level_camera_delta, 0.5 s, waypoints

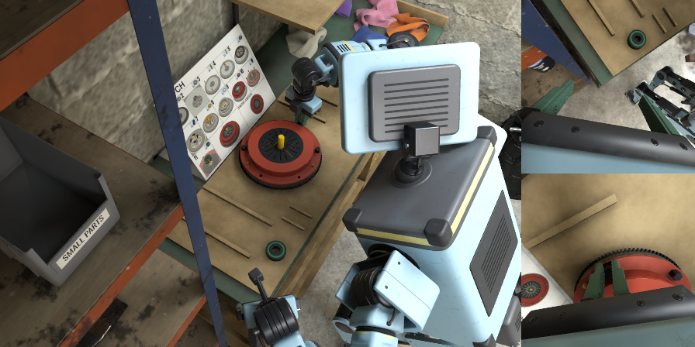R 130 1164 1017, 0 100 0, 72 1 -70, 14. L 11 1083 381, -9 88 47, 98 0 19, 110. Base. Camera 1237, 0 82 57, 100 0 0

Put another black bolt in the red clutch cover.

R502502498500530500487 L500500500
